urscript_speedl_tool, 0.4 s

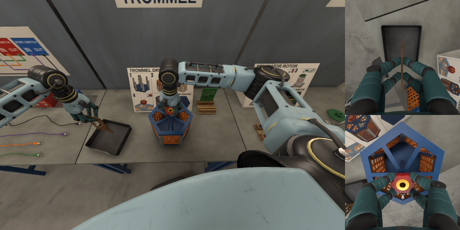R -10 460 331, 0 100 0, 87 0 -49, 24, tips 19 -20 130, 19 20 131, -19 19 131, -19 -18 131. L -379 454 290, 0 100 0, 26 0 97, 0, tips 19 6 131, 19 -8 130, -19 -8 130, -19 6 130. Base. Camera 695, 0 83 55, 100 0 0

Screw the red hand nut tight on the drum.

speedl(in_tool([0.000, 0.000, -0.002, -0.01, 0.00, 0.19]), a=5) # right
rq_move(239) # right
set_thumb([0.001, 0.001, -0.001]) # right
set_index([0.000, -0.006, -0.003]) # right
set_middle([0.000, -0.002, -0.003]) # right
set_ring([0.000, 0.003, -0.002]) # right
speedl(in_tool([0.000, 0.000, 0.000, 0.00, 0.00, 0.00]), a=5) # left
rq_move(255) # left
set_thumb([0.000, 0.000, 0.000]) # left
set_index([0.000, 0.000, 0.000]) # left
set_middle([0.000, 0.000, 0.000]) # left
set_ring([0.000, 0.000, 0.000]) # left
set_base([0.000, 0.000, 0.000])
